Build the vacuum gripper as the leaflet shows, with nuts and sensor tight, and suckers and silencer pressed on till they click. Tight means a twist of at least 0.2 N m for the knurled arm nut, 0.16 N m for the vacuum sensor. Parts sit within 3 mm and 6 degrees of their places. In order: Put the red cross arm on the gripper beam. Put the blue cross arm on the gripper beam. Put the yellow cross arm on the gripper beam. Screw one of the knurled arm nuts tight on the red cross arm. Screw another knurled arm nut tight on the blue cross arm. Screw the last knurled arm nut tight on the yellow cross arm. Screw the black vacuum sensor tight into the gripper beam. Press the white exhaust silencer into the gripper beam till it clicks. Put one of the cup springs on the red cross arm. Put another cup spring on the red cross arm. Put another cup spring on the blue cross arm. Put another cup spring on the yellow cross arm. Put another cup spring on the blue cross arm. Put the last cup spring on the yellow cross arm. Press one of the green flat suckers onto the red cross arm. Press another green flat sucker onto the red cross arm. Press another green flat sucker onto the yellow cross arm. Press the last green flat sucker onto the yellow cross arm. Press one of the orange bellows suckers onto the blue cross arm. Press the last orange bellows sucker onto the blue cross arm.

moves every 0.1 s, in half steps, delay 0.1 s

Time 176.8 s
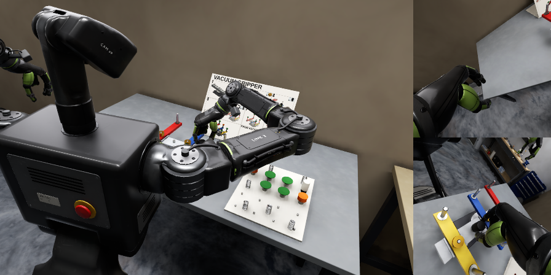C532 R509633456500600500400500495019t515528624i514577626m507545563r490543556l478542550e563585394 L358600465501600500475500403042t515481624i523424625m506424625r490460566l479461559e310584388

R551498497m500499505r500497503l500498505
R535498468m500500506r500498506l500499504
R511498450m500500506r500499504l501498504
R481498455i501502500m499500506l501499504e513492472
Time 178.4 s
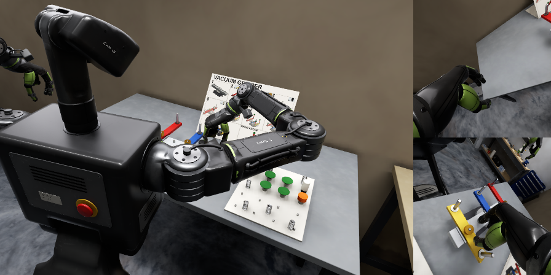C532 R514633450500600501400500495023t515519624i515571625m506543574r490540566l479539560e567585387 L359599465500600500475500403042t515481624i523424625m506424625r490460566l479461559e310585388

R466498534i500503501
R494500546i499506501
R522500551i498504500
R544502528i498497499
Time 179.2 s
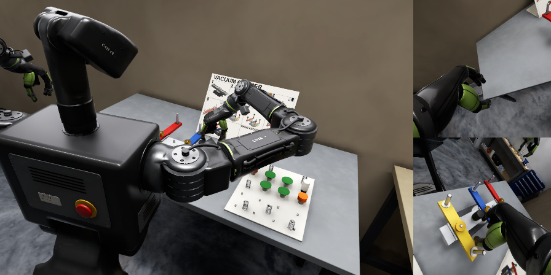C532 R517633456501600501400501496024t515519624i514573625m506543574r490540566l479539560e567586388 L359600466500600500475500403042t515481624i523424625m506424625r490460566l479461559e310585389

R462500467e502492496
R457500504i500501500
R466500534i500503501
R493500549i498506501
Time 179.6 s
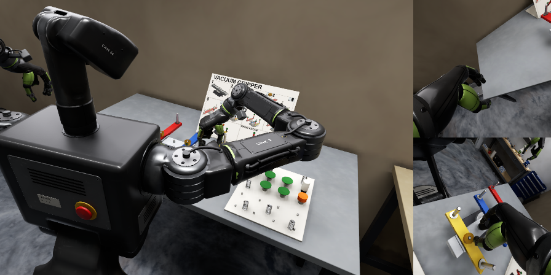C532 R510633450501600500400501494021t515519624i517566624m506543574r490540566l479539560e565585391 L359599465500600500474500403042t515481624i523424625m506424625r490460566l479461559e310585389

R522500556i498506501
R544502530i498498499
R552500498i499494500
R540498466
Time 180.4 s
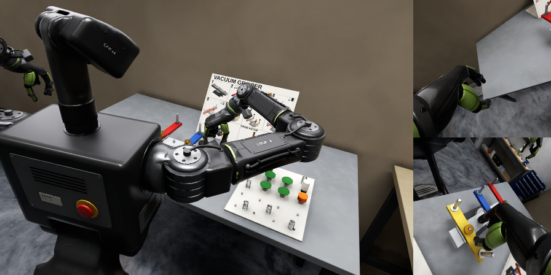C532 R514633450501600501400501495022t515519624i515570625m506543574r490540566l479539560e567585387 L359599465500600500474500403042t515481624i523424625m506424625r490460566l479461559e310585388

R465498532i500504500e481494536
R492498548
R522498553i498504500
R544500528i498497500
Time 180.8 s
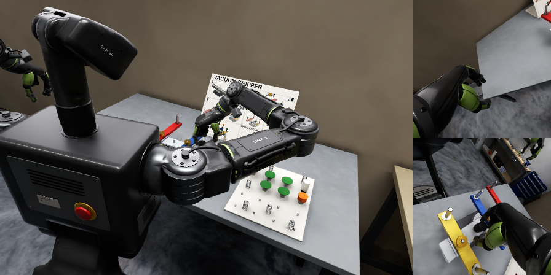C532 R509633456501600500400501494027t515519624i516579625m506544574r490540566l479539560e563585395 L358599465500600500475500403042t515481624i523424625m506424625r490460566l479461559e310585389

R554500497i499494500
R540498466i500494500
R517498447i502491500
R486500443i502490500
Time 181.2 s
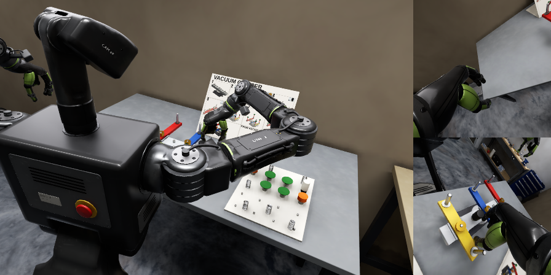C532 R516633457500600503400500497028t515519624i513581626m506543574r490540566l479539560e566586389 L359600466500600500475500403042t515481624i523424625m506424625r490460566l479461559e310585388

R462502437t500504501i502491500e506494486
R446504425i502493500
R499492484503500500500t501500500i501502500 B500500500
Ri501509501
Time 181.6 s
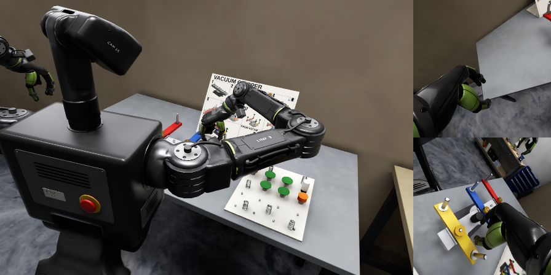C532 R513633457501600506400501504017t515522625i515565625m506543574r490540566l479539560e568584386 L360600468500600499475499403042t515481624i523424625m506424625r490460566l479461559e310584387

Ri501510500 B500500501
R506494486494490503500t500499500i502510500 B500500501
Ri502510500
R501494486i502508500
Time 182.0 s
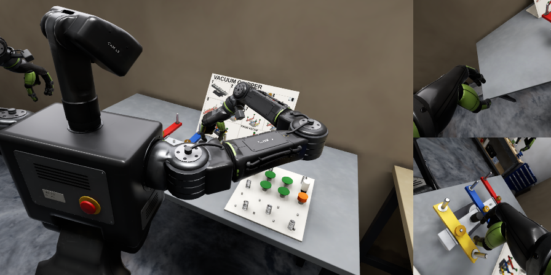C532 R515632457502600507400501505023t515520624i514573625m506544574r490540566l479539560e568585386 L359599465500600500475500403042t515481624i523424625m506424625r490460566l479461559e310584386

R495498488
R495498491i503506501
Ri503506501
R498498491
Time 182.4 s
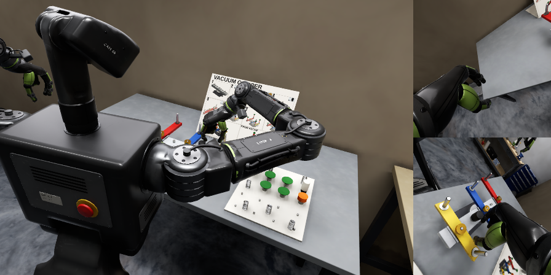C532 R515632457502600507400501504024t515520624i514574625m506544574r490540566l479539560e567585388 L359600466500600500475500403042t515481624i523424625m506424625r490460566l479461559e310584388

R497498494i503506501
R497498494
R499498496
R500498497i502505501
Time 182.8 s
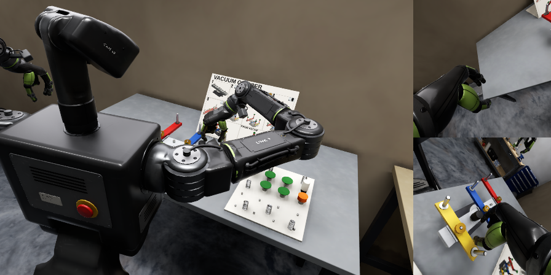C532 R515632457501600507400501502024t515520624i515574625m506544574r490540566l479539560e567585389 L359599466500600500475500403042t515481624i523424625m506424625r490460566l479461559e310585388

hold
R496494496t499498500i501508501
R490486492497496500500t500498500
R477482486494494500500
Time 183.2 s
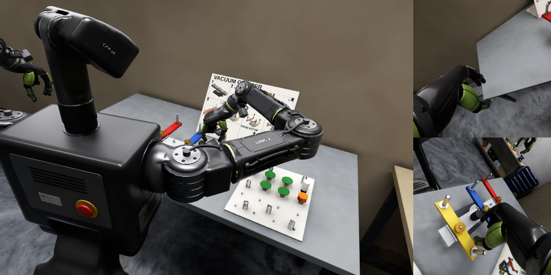C532 R515632458501600506400501502026t515519624i516575626m506544574r490540566l479539560e566585390 L359599466500600500475500403042t515481624i523424625m506424625r490460566l479461559e310585388

R456490478491490502500t500499500
R449500473491486502500i501506500
R465506483494490500500i499497499
R482512492t500501500i498493499
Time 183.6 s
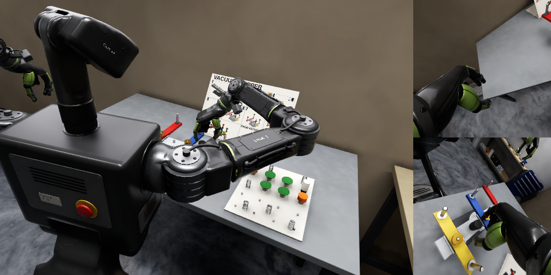C532 R506630454500600501400500495030t515518624i517582626m506544574r490540566l479539560e564585393 L359599465500600500475500403042t515481624i523424625m506424625r490460566l479461559e310585388

R497520497499498501500t500506499i499498499
R503518497t500502500i499497500
R503508497t500502500i500497500
Rt500504499i500492499m501500498r500500498l500501498
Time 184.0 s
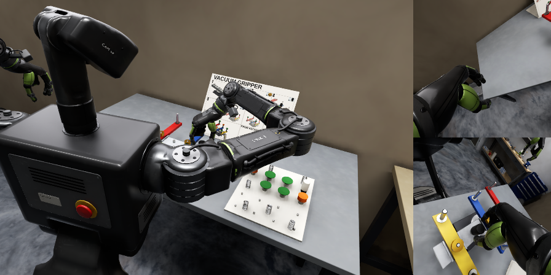C532 R505634454500600500400500493025t515521624i515577625m506544574r490540566l479539560e564586394 L359600466500600500475500403042t515481624i523424625m506424625r490460566l479461559e310585389

Rt500501500i500499500m501500500r499500500l501500500
Rt500498500i500500501m500500501r500500501
Ri500502501l500500501
hold
R500498500
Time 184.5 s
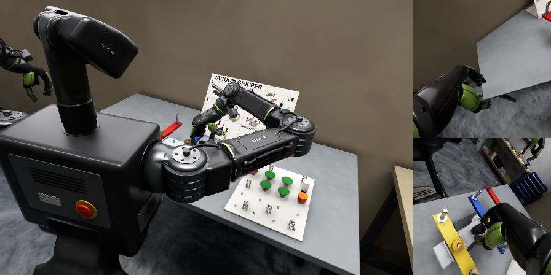C532 R505634454500600500400500493024t515520624i515574626m506543574r490540566l479539559e564586394 L359600466500600500475500403042t515481624i523424625m506424625r490460566l479461559e310585389

hold
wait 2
Rt500503500i500496499
R503500497t501511499i501488498m500500498r500500498l501500498
Rt500505500i500495500m500501500r499500500l501500500
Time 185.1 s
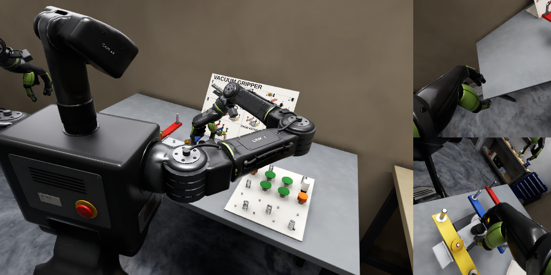C532 R505634454500600500400500493019t515523624i516570625m506543574r490540566l479539559e564586394 L359600466500600500475500403042t515481624i523424625m506424625r490460566l479461559e310585389

Rt500503500i500497500m500500501
R502498496t499501501i499503501m500500501r500500501l500500501
R502498496500504500500
R501498499500518500500t500503500e508490485
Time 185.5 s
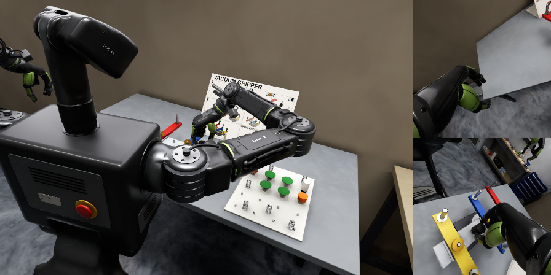C532 R505634454500600500400500494015t515527625i515570626m506543574r490540566l479539559e564586394 L359600466500600500475500403042t515481624i523424625m506424625r490460566l479461559e310585389

R501498499500532500500t500505500i500501500
R500498497500538500500t501508498i501491498r500500499
R502498496500540500500t502521493i503477493m500500497r500500497l500500498
R499498496500540500500t504533486i505467487
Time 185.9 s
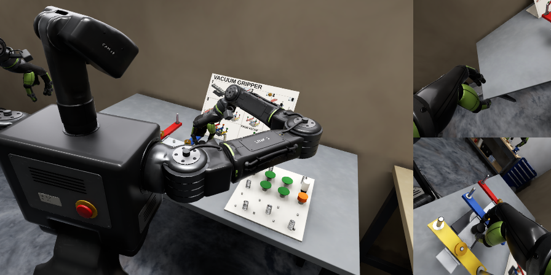C532 R505634454500600499402500521011t513530624i516567625m506543573r490540565l479539559e567585388 L359600466500600500475500403042t515481624i523424625m506424625r490460566l479461559e310585389

R499498496501540501500t506534484i505467485m500500497r500500497l501500497
R500496497501540501500t507535484i505467485m500500497r500500497
R501496499500540500500t510535484m500500497r500500497l501501498e508486476
R501496499500540500500t511534485m500500497r500500497l501500498
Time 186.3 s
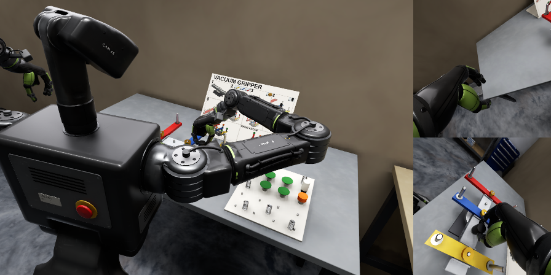C532 R505634453500600499413500549009t509531623i518566625m506544569r490540561l479540556e569583383 L359600466500600500475500403042t515481624i523424625m506424625r490460566l479461559e310585389

R501496499501540499500t513534485m500500497r500500497l500500498
R501496499501540499500
R503496500500538500500t517534484m500500497r500501497l500500498
R501498499500500500500
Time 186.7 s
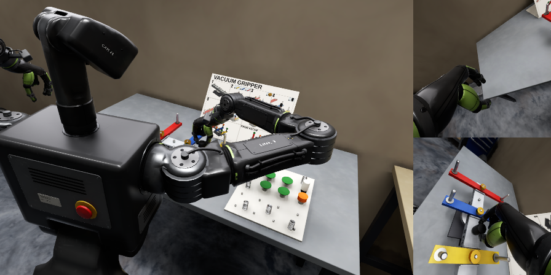C532 R505635453500600499430500571007t504532623i519564625m506544566r490540559l479540554e570581379 L359599465500600500475500403042t515481624i523424625m506424625r490460566l479461559e310585389

Rt520534485m500500497l500501498
hold
Rt520535484m500501498r499501499
hold
Rt519534485i502470486l500501499
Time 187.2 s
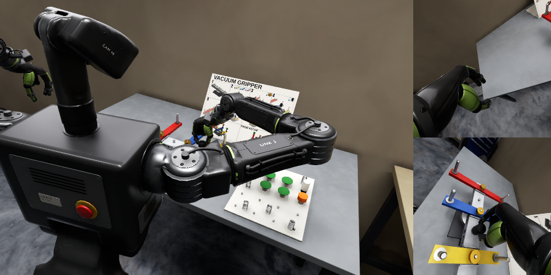C532 R505635453500600500425500566008t506531623i519564625m506545562r490542556l478541551e570582380 L359600466500600500475500403042t515481624i523424625m506424625r490460566l479461559e310585389

Rt511517495i500485495
R500498497501502499500t500499500i501500500m500499501r501499500l500499500
Rt500498500i500502500l500499501
Rt500496500i500504500
Rt504489500i499509500m500500503r500499502l501500502
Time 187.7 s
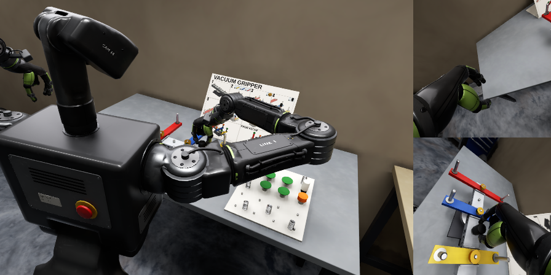C532 R505634453500600500425500566012t505528623i519567625m506544563r491541557l478540552e570582380 L359599466500600500475500403042t515481624i523424625m506424625r490460566l479461559e310585389

Rt508489501i498511501m500500506r499501505l501498503
Rt507494501i497506500m500501507r499500505l501499505
Rt505499501i497499500m500500506r500500503l500499503
R501482499m500500505r500500502l500499502
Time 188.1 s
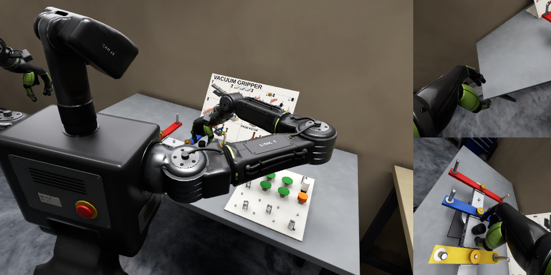C532 R505634453500600500425500566026t513519624i516575625m506544570r490540562l479539556e570582380 L359599466500600500475500403042t515481624i523424625m506424625r490460566l479461559e310585389

R503456497t502501500i499498500r500500502l500500502
R514444495m500500502
R535450488500504500500r500500502
R563472480500510500500r500500502l501500502
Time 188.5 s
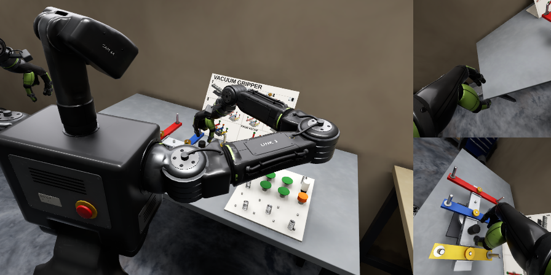C532 R508625452500600500426500567023t515520624i515573625m506543574r490541564l478539558e571579376 L359600466500600500475500403042t515481624i523424625m506424625r490460566l479461559e310585389

R589498476500514500500r500500502
R603514471500516500500e515516424
R608522470500518500500
R606522471500516500500
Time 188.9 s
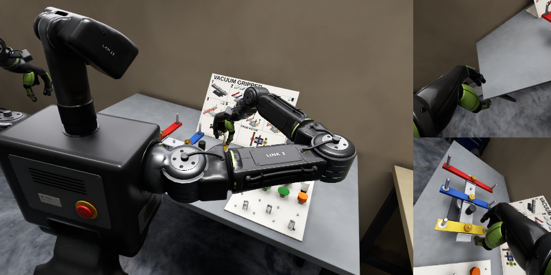C532 R529627447500600501435500576023t515520624i515573625m506543574r490541566l479539560e574583361 L359599465500600500475500403042t515481624i523424625m506424625r490460566l479461559e310585389

R605524470500516500500
R602522470499516499500
R602522470499516499500
R602522472500516500500
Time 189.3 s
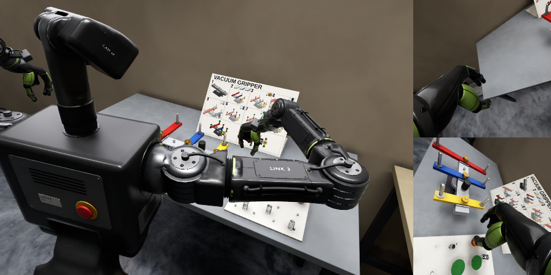C532 R551632440500600500444500583023t515520624i515573625m506543574r490541566l479539560e574587348 L359599465500600500475500403042t515481624i523424625m506424625r490460566l479461559e310585389

R602524472500516500500
R601526471499516499500
R602524470499518499500
R603522471500518500500
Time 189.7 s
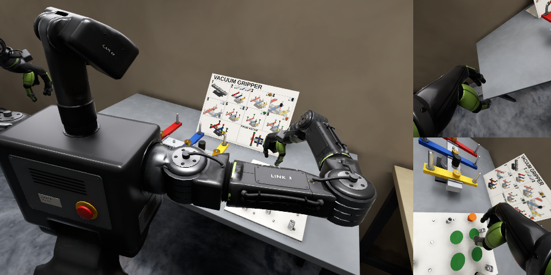C532 R573637434500600500455500589023t515520624i515573625m506543574r490541566l479539560e573589341 L359599465500600500475500403042t515481624i523424625m506424625r490460566l479461559e310585389

R602520472500516500500
R599522472499516499500
R596524475499518499500
R576526480501514499500
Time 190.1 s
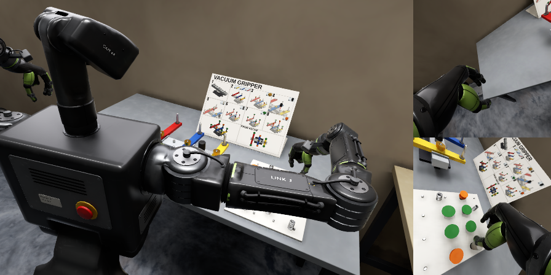C532 R595643428500600500467500594023t515520624i515573625m506543574r490541566l479539560e573590340 L359599465500600500475500403042t515481624i523424625m506424625r490460566l479461559e310585389

R547528487
R522520494
R504508499499500499500
hold
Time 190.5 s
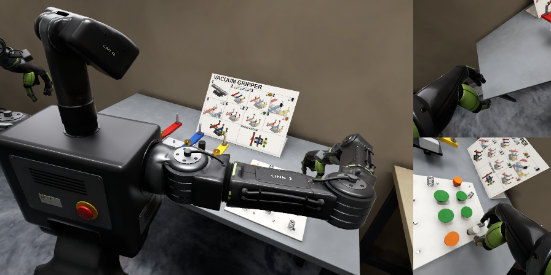C532 R602647426500600500469500595023t515520624i515573625m506543574r490541566l479539560e573590341 L359599465500600500475500403042t515481624i523424625m506424625r490460566l479461559e310585389

hold
hold
R500498500
R500502500
R498514504
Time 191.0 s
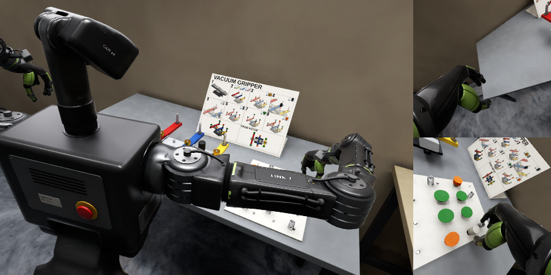C532 R602647426500600500469500595023t515520624i515573625m506543574r490541566l479539560e573590341 L359599465500600500475500403042t515481624i523424625m506424625r490460566l479461559e310585389

R498528507
R500532506
R501528501
R500516500
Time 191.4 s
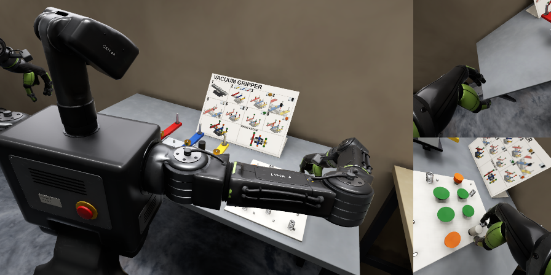C532 R602653427500600500469500595023t515520624i515573625m506543574r490541566l479539560e574591343 L359599465500600500475500403042t515481624i523424625m506424625r490460566l479461559e310585389

R500506500
hold
hold
Rt500501500i500498500
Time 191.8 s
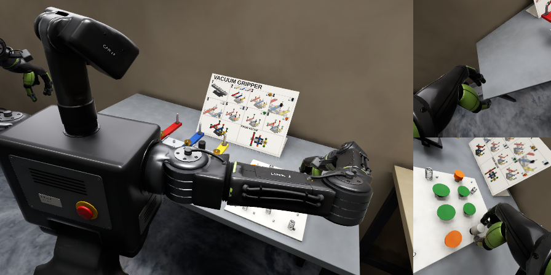C532 R602655427500600500469500595022t515521624i515572625m506543574r490541566l479539560e574591344 L359599465500600500475500403042t515481624i523424625m506424625r490460566l479461559e310585389

Rt500504499i500496499l500501499
Rt500504500i500496500l500501500
Ri500497500
hold
Rt500503500i500497500
Rt500504500i500496500
hold
Rt500504500i500496500
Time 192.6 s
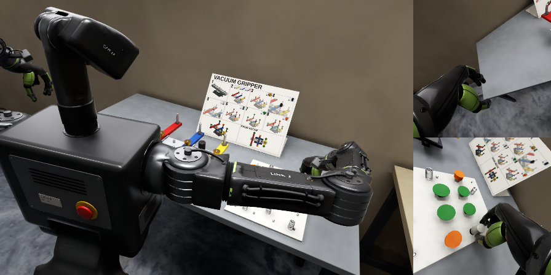C532 R602654427500600500469500595013t515527624i515566625m506543574r490541566l479540560e574591344 L359599465500600500475500403042t515481624i523424625m506424625r490460566l479461559e310585389

Rt500504500i500496500
R499496499t500501500i500496500
R499488499t500502499i500497499
R499474501t501507498i501493498m500500498r500500498l500500498
R494454503t501511497i501491497m500500497r500500497
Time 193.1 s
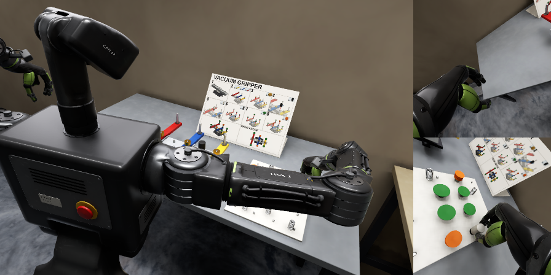C532 R602653427500600500469500595011t515528624i515564625m506543574r490541566l479540560e574591343 L359599465500600500475500403042t515481624i523424625m506424625r490460566l479461559e310585389

R481442506m500500497l501500497
R451440515500494500500i501490497m500500497r500500497
R422444525500486500500t501510498m500500497r500500497l501501498
R404456531500484500500m500500497l500500498
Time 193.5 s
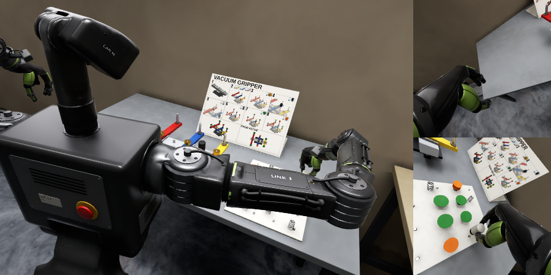C532 R595641429500600500466500594010t515529624i515564625m506544570r490540562l479540556e573590341 L359599465500600500475500403042t515481624i523424625m506424625r490460566l479461559e310585389

R398468533500484500500m500500497r500500497l500500498
R395470533499484501500
R396470535499484501500m500500497r500501497l500501498
R398470533500484500500
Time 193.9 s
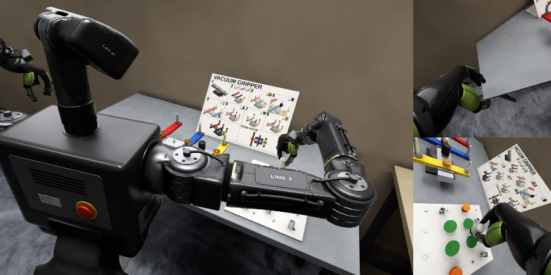C532 R573634436501600500455500589010t515529624i515564625m507544567r490540559l479540554e574589344 L359599465500600500475500403042t515481624i523424625m506424625r490460566l479461559e310585389

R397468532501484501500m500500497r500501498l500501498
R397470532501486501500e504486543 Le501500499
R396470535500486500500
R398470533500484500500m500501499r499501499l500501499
